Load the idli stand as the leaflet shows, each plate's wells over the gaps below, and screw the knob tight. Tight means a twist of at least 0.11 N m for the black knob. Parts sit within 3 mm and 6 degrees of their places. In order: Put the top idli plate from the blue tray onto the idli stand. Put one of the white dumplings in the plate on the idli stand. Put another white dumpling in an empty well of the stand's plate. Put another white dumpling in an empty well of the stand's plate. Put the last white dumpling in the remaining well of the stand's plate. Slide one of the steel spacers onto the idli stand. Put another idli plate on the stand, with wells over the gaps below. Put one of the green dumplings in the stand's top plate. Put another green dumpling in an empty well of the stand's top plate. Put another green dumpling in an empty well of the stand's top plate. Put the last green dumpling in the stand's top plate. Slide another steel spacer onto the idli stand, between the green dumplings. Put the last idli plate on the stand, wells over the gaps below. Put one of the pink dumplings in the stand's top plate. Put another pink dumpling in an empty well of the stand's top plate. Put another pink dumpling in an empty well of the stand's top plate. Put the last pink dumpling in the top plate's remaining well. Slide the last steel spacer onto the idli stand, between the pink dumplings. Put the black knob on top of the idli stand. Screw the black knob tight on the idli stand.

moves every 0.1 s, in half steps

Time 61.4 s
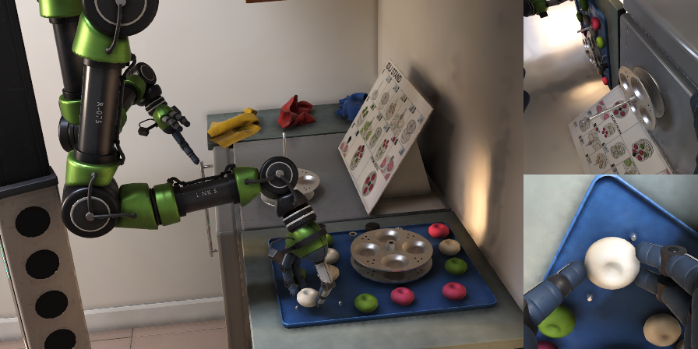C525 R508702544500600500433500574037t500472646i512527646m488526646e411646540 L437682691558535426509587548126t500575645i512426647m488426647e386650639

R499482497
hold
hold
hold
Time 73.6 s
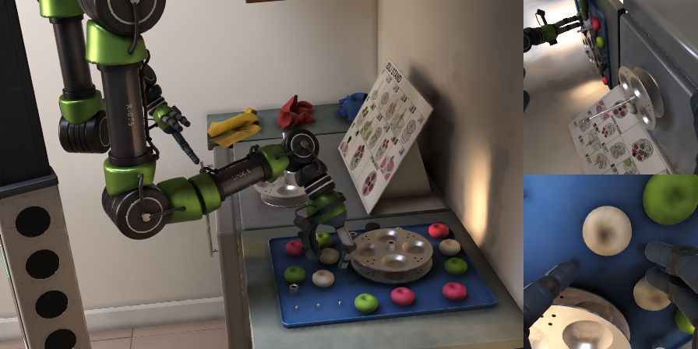C525 R519702572500600500427500568055t500463646i512535647m488536646e431649542 L437682691558535426509587548126t500575645i512426647m488426647e386650639

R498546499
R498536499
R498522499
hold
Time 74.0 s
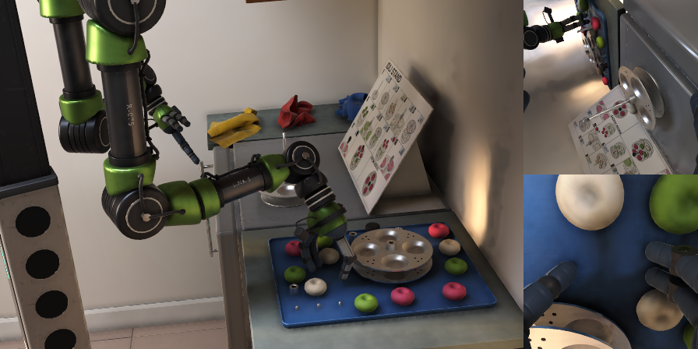C525 R519708572500600500427501568055t500463646i512535647m488536646e430649542 L437682691558535426509587548126t500575645i512426647m488426647e386650639

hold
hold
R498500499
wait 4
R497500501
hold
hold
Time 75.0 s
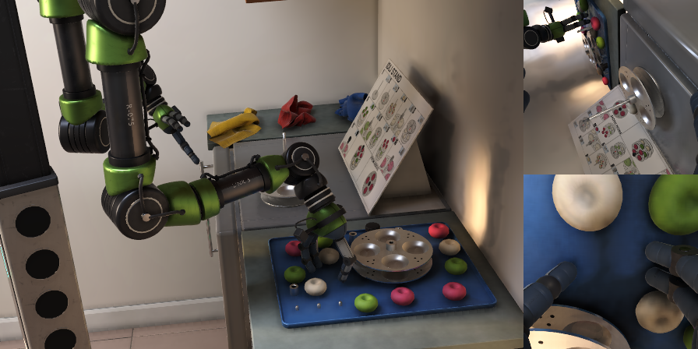C525 R519708572500600500427501568055t500463646i512535647m488536646e430649542 L437682691558535426509587548126t500575645i512426647m488426647e386650639

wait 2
R500490500
R500480500500502500500
R501468498501506498500
R499460497501510498500
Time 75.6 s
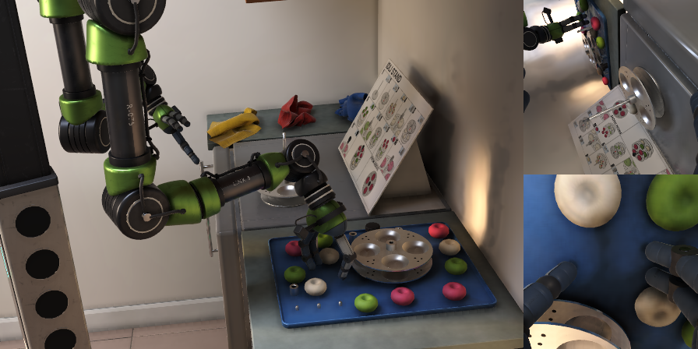C525 R519706572501600500427501569055t500463646i512535647m488536646e431649542 L437682691558535426509587548126t500575645i512426647m488426647e386650639

R497464493501516498500
R493472491501520498500
R491484488501526498500
R492492486502530497500
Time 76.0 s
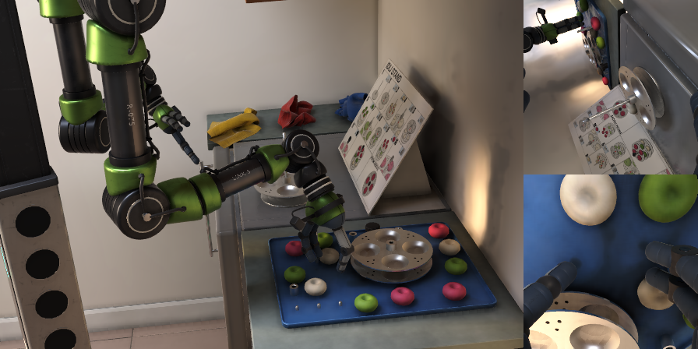C525 R519701571502600500434501575055t500463646i512535647m488536646e431649542 L437682691558535426509587548126t500575645i512426647m488426647e386650639

R490498485502532497500
R489500484502534497500
R487500483502534497500
R487500483500534496500
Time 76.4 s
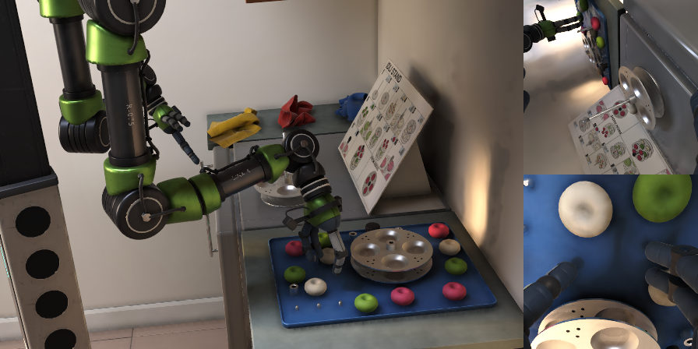C525 R517701569504600501449501586055t500463646i512535647m488536646e431649542 L437682691558535426509587548126t500575645i512426647m488426647e386650639

R488500481500534496500
R487500483501536498500
R487500483501536498500
R489500484501536498500
